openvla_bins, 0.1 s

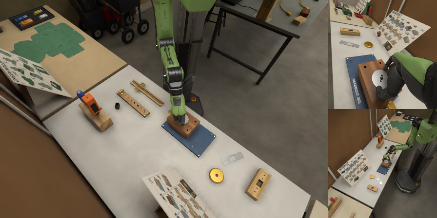R 93 44 823, 18 56 81, -4 83 -56, 36, tips 15 12 114, 15 82 115, 6 44 74, -10 40 66. Base. Camera 806, 1 -54 -84

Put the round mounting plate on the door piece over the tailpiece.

128 128 128 128 128 128 78 129 132 127 129 124 127 128 128 127 128 128 127 128 128 128
